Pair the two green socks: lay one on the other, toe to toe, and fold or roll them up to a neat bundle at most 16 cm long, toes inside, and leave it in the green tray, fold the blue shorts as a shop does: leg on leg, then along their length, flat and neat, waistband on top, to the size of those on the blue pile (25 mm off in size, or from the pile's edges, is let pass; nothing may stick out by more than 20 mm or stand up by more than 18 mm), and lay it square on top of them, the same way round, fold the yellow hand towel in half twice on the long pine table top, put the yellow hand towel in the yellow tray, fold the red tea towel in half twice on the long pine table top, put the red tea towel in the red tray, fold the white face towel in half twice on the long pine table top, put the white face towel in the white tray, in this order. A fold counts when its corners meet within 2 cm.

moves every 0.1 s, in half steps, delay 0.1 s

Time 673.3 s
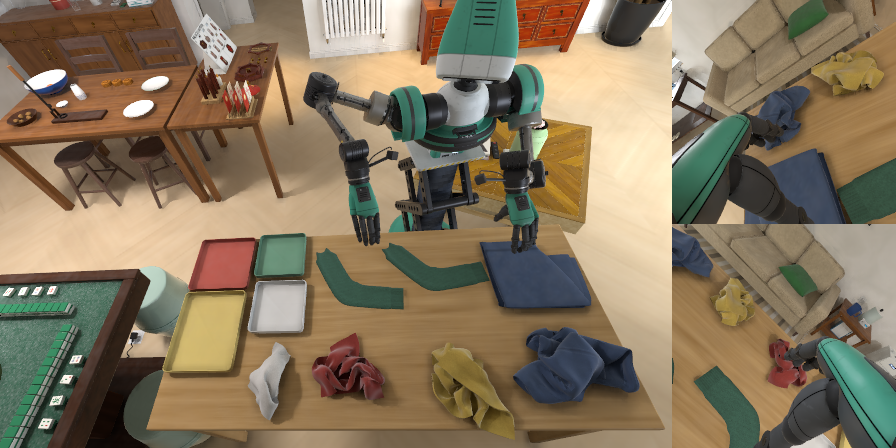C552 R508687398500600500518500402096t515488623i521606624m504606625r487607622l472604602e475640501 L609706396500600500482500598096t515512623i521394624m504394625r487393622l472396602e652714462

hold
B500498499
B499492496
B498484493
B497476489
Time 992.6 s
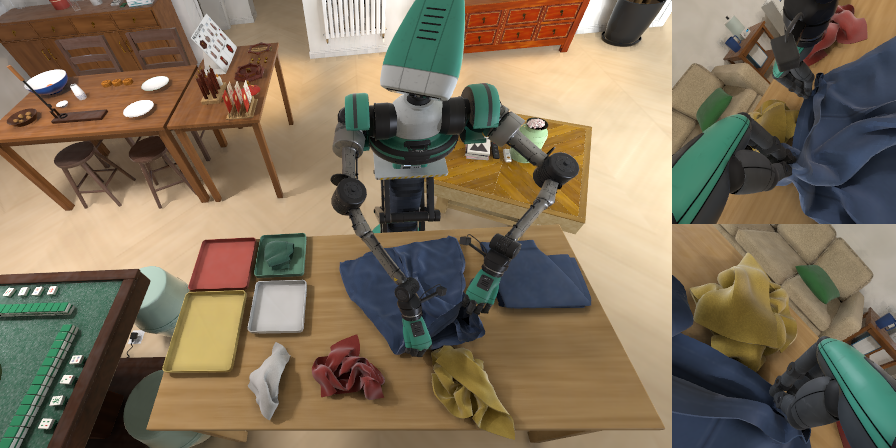C552 R542765333501600495523495403000t515544621i522548625m503546625r487547622l472549609e493686425 L582747360497600496558505581000t513450623i522445627m503441624r488450618l474447607e656691442

R498492501500498500500t504525487
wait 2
R500500500
hold
R498498501
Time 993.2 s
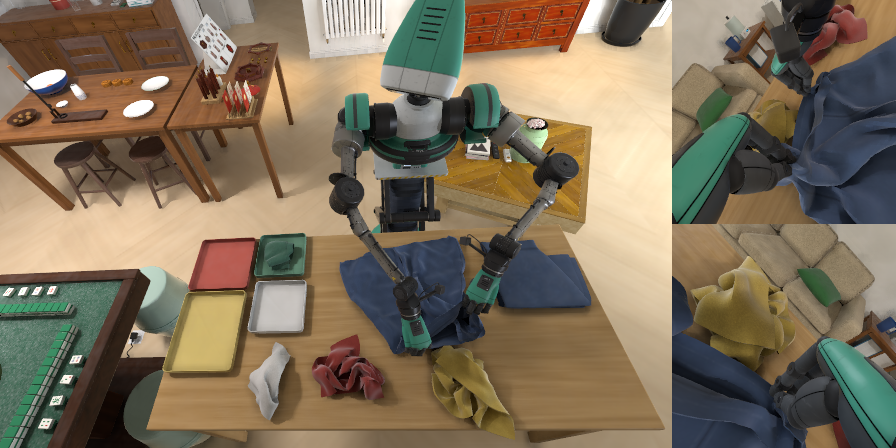C552 R541764333501600495524495403000t515544622i522548625m503546625r487547622l472549609e492685425 L582747360497600496558505581000t513450623i522445627m503441624r488450618l474447607e656691442

R496494501500498500500
R493486503500496500500 L502500499
R487476505499494498500 L501500497
R479468508499492498500 L502500495
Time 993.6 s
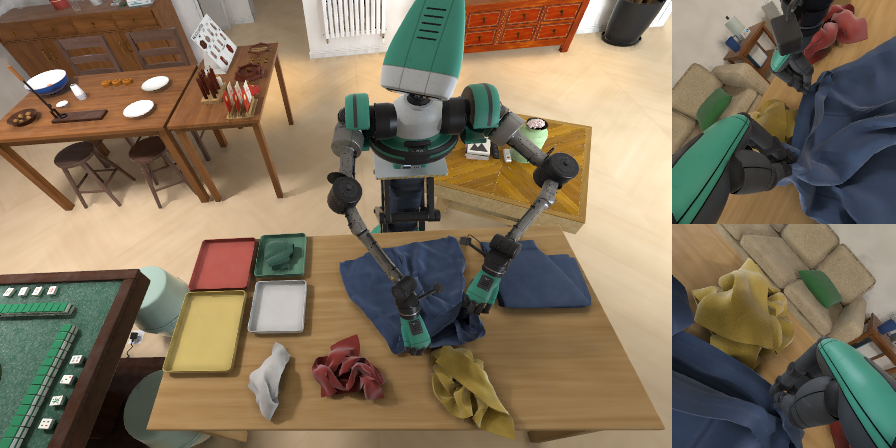C552 R540762334501600495526495404000t515544622i522548625m503546625r487547622l472549609e490684425 L582747360497600496558505581000t513450623i522445627m503441624r488450618l474447607e656691442

R474462510500490500500 L502498495
R467464510500488500500e457472505 L502498495
R466470511500488500500 L502500495
R464478511502490499500 L502502493
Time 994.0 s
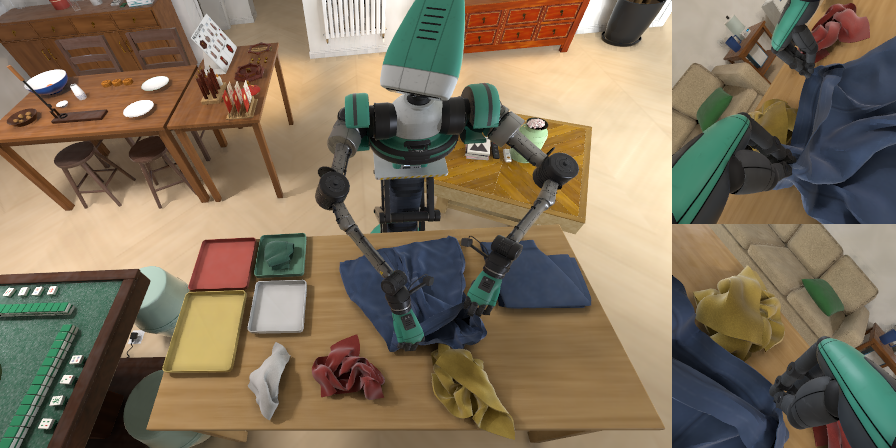C552 R534755335502600494534494406000t515544622i522548625m503546625r487547622l472549609e481679426 L583747358497600496558505581000t513450623i522445627m503441624r488450618l474447607e656691441

R462484512502490499500 L504504492
R460486513500490500500 L504504492
R458486514500490500500 L504506492
R454488515500490500500 L504506492
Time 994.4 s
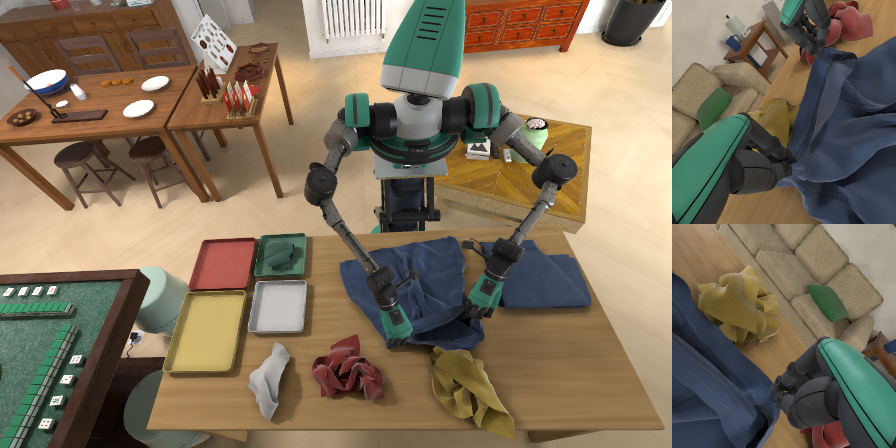C552 R526751338502600494540494409000t515544621i522548625m503545625r487547622l472549609e472677429 L583748357497600496558505581000t513450623i522445627m503441624r488450618l474447607e655691441

R452490516502490499500 L505506492
R452494516502490499500 L505506490
R452496516500490500500 L503506490
R453500517500492500500e465498520 L504506492
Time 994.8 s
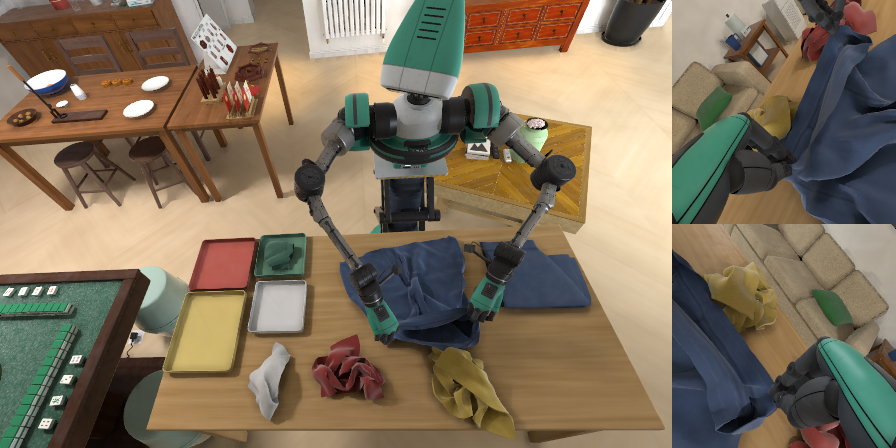C552 R516750341502600495547494412000t515544621i522548625m503545625r487547622l472549609e463677433 L584749355497600496558505581000t513450623i522445627m503441624r488450618l474447607e654692440

R452500516500492500500e469498520 L504506492
R454504515500492500500e471504519 L504506492
R455504517502492499500 L504504492
R459510517502492499500 L504508494
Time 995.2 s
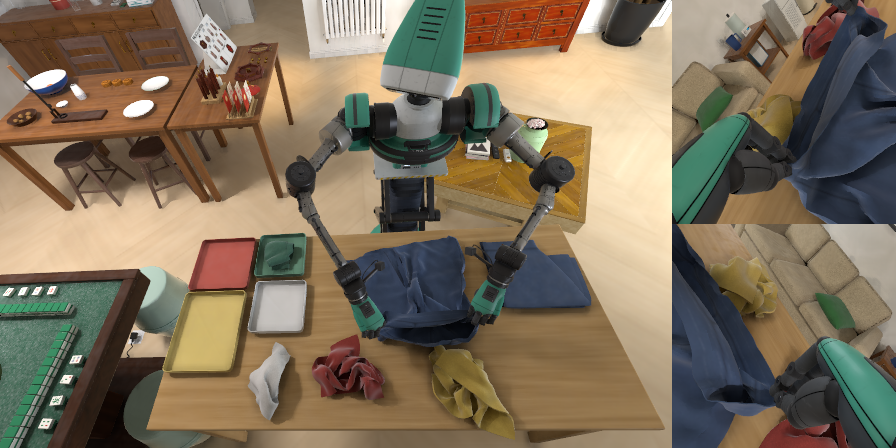C552 R506750345503600495552494415000t515544621i522548625m503545625r487547622l472549609e456677438 L585751353497600496558505581000t513450623i522445627m503441624r488450618l474447607e653692439

R466504511500494500500 L502504493
R474506510500496500500 L500504496
R481504507 L501502497
R491502503
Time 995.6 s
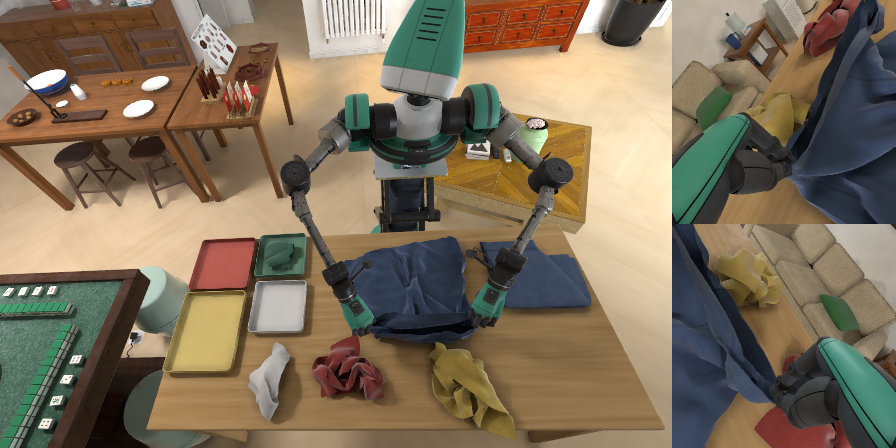C552 R500752347503600495556494417000t515544621i522548625m503545624r487547622l472549609e452679442 L585752351497600496558505581000t513450623i522445627m503441624r488450618l474447607e652693439

hold
R498500501
L501500502
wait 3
R500500496 L501500497
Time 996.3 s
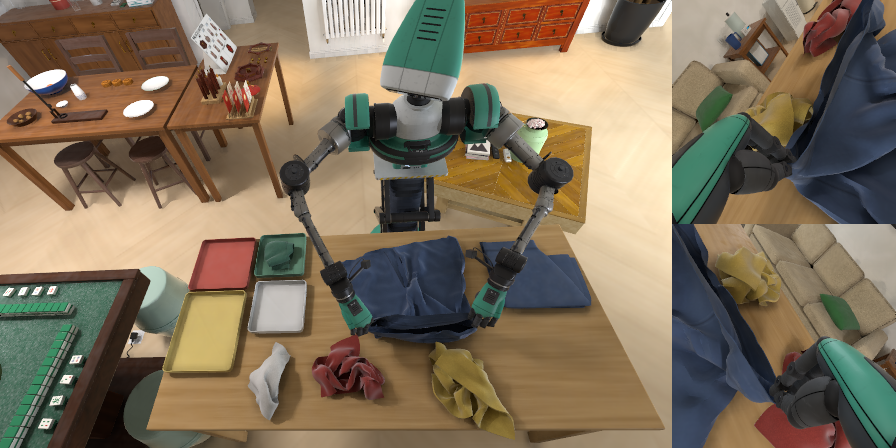C552 R499752347503600495556494417000t515544621i522548625m503545624r487547622l472549609e451679442 L585752352497600496558505581000t513450623i522445627m503441624r488450618l474447607e652693439

R503500490 L502502493
R504500482500502500500 L502504489
R507500474497504499500 L503506484
R506504466495506498500 L505512479
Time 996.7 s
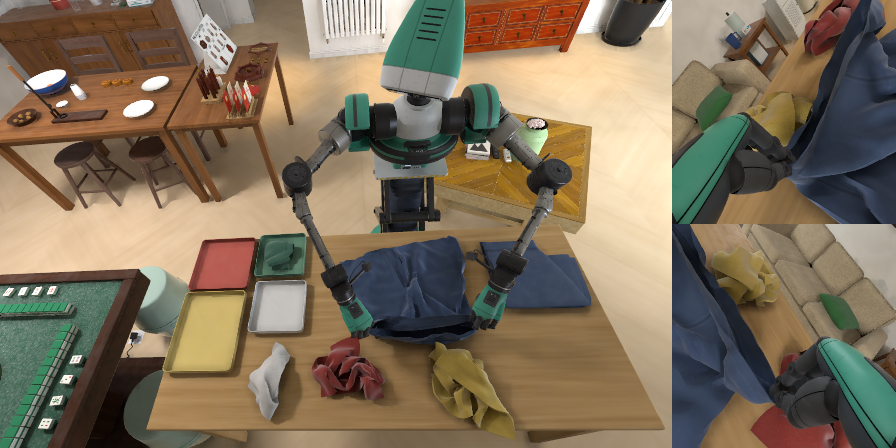C552 R499752345503600495555494417000t515544621i522548625m503545624r487547622l472549609e453680441 L586753350497600496558505581000t513450623i522445627m503441624r488450618l474447607e651693438

R507506461495506498500 L504518475
R508510463497506499500 L504520475
R507512467497508499500 L504522477e479502489
R506512470495508498500 L505524479
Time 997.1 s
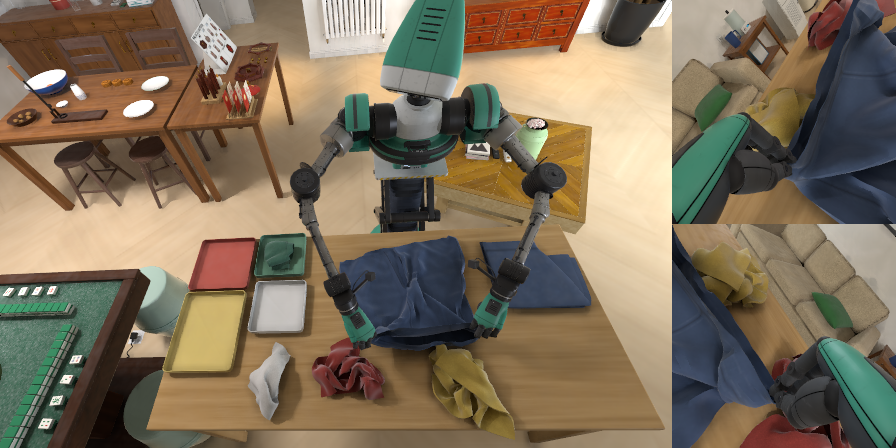C552 R501754337505600493551491414000t515544621i522548625m503545624r487547622l472549609e459683437 L586757345497600496558505581000t513450623i522445627m503441624r488450618l474447607e647695436

R505516473495508498500 L504526482
R504524477496510500500 L503532484
R505528479496510500500 L502534482
R503530484496508500500 L501532485
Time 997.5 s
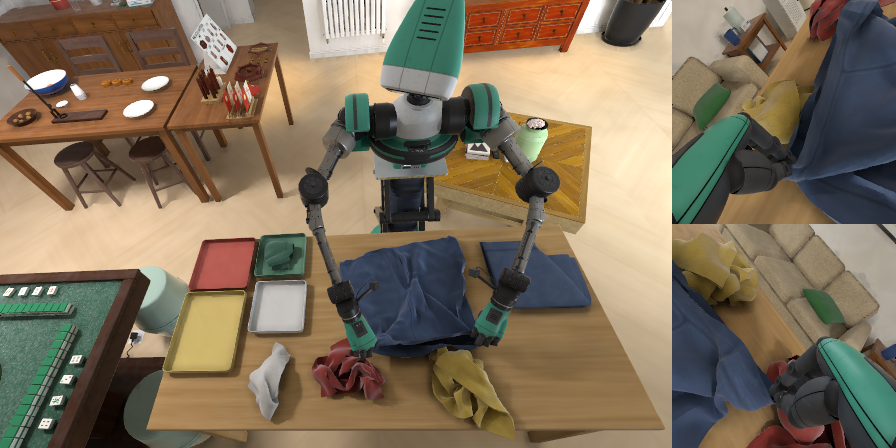C552 R502758331505599490545488411000t515544621i522548625m503545624r487547622l472549609e466686434 L587763341497600496558505581000t513450623i522445627m503441624r488450618l474447607e642697434

R502526489497508499500 L502528489
R502520493497506499500 L502520493
R500512496 L499512498
L500506500
